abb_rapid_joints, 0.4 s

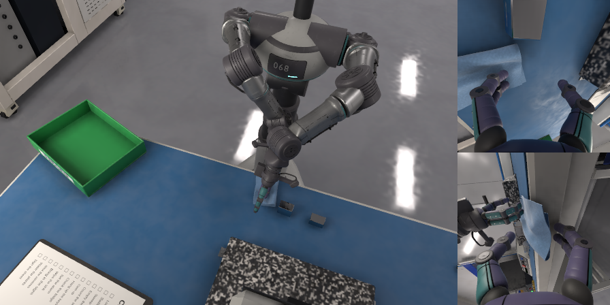R joints 104 -18 37 104 -158 -88 -31, 382 47 860, 97 14 -21, -21 -3 -98, 46, tips 0 -29 96, 8 29 97, -8 29 97. L joints 107 7 52 61 109 47 48, 497 44 886, 42 -12 -90, 91 -2 42, 60, tips 0 36 96, 8 -35 97, -8 -35 97. Torso joints 268. Camera 935 100 1622, -59 -19 -78, -34 94 2
T_ROB_R: MoveAbsJ [103.8,-17.8,37.5,104.4,-158.1,-88.2,-30.7], vmax, fine, tool0;
T_ROB_R: g_MoveTo 46.4;
T_ROB_R: Set_thumb [0.0,-28.5,95.9];
T_ROB_R: Set_index [7.6,29.1,97.0];
T_ROB_R: Set_middle [-7.6,29.2,97.2];
T_ROB_L: MoveAbsJ [107.3,6.5,51.7,61.3,109.1,47.1,47.9], vmax, fine, tool0;
T_ROB_L: g_MoveTo 59.9;
T_ROB_L: Set_thumb [0.0,35.9,96.2];
T_ROB_L: Set_index [7.6,-35.3,96.6];
T_ROB_L: Set_middle [-7.6,-35.3,96.7];
Set_torso [268.0];

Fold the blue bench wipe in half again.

T_ROB_R: MoveAbsJ [103.8,-17.8,37.5,104.4,-158.0,-88.1,-30.7], vmax, fine, tool0;
T_ROB_R: g_MoveTo 33.7;
T_ROB_R: Set_thumb [0.0,-22.2,95.9];
T_ROB_R: Set_index [7.6,21.5,97.1];
T_ROB_R: Set_middle [-7.6,22.3,97.2];
T_ROB_L: MoveAbsJ [107.1,6.5,51.5,61.5,108.8,46.7,48.1], vmax, fine, tool0;
T_ROB_L: g_MoveTo 65.4;
T_ROB_L: Set_thumb [0.0,36.2,96.2];
T_ROB_L: Set_index [7.6,-46.3,94.8];
T_ROB_L: Set_middle [-7.6,-35.6,96.7];
